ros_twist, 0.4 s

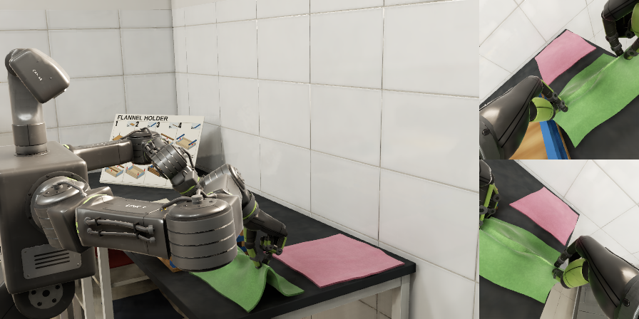R 425 -236 88, -1 7 -100, 100 5 -1, 0, tips 15 38 123, 16 55 125, 7 45 63, -10 43 56, -22 42 51. L 409 -64 89, -3 -7 -100, -99 11 2, 0, tips 12 -55 120, 22 -43 123, 6 -71 124, -10 -43 56, -22 -42 51. Base. Camera -138 -1168 549, 47 85 -21, 87 -49 -3

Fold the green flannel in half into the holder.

right_twist: {linear: {x: 0.001, y: -0.002, z: 0.089}, angular: {x: 0.00, y: 0.00, z: 0.00}}
right_gripper: {position: 0.000}
right_thumb: {thumb_x: 0.000, thumb_y: 0.000, thumb_z: 0.000}
right_index: {index_x: 0.000, index_y: 0.000, index_z: 0.000}
right_middle: {middle_x: 0.000, middle_y: 0.000, middle_z: 0.000}
right_ring: {ring_x: 0.000, ring_y: 0.000, ring_z: 0.000}
right_little: {little_x: 0.000, little_y: 0.000, little_z: 0.000}
left_twist: {linear: {x: 0.001, y: 0.002, z: 0.087}, angular: {x: 0.00, y: 0.00, z: 0.00}}
left_gripper: {position: 0.000}
left_thumb: {thumb_x: 0.000, thumb_y: 0.000, thumb_z: 0.000}
left_index: {index_x: 0.000, index_y: 0.000, index_z: 0.000}
left_middle: {middle_x: 0.000, middle_y: 0.000, middle_z: 0.000}
left_ring: {ring_x: 0.000, ring_y: 0.000, ring_z: 0.000}
left_little: {little_x: 0.000, little_y: 0.000, little_z: 0.000}
cmd_vel: {linear: {x: 0.000, y: 0.000}, angular: {z: 0.000}}
